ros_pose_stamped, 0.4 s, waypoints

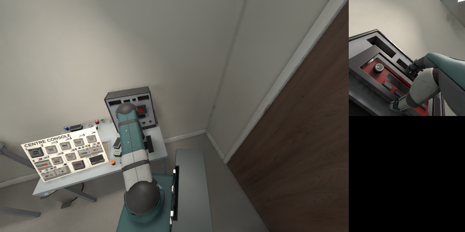R 342 -601 245, 39 -89 -24, 10 -22 97, 74, tips 15 3 125, 21 91 126, 4 92 125. Base. Head -86 45. Camera -55 91 902, 4 -71 -70, -100 -6 0
pose: {position: {x: 0.3418, y: -0.6014, z: 0.2452}, orientation: {x: 0.771, y: 0.163, z: 0.125, w: 0.603}}
gripper: {position: 0.0738}
thumb: {thumb_x: 0.0153, thumb_y: 0.0027, thumb_z: 0.1253}
index: {index_x: 0.0206, index_y: 0.0912, index_z: 0.1258}
middle: {middle_x: 0.0042, middle_y: 0.0919, middle_z: 0.1251}
base: {forward: 0.0000, left: 0.0000, turn_left: 0.000}
head: {pan: -1.509, tilt: 0.777}

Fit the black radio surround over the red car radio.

pose: {position: {x: 0.3464, y: -0.6111, z: 0.2412}, orientation: {x: 0.771, y: 0.164, z: 0.125, w: 0.602}}
gripper: {position: 0.0595}
thumb: {thumb_x: 0.0167, thumb_y: 0.0331, thumb_z: 0.1236}
index: {index_x: 0.0201, index_y: 0.0702, index_z: 0.1251}
middle: {middle_x: 0.0043, middle_y: 0.0828, middle_z: 0.1245}
base: {forward: -0.0005, left: 0.0000, turn_left: 0.000}
head: {pan: -1.507, tilt: 0.777}
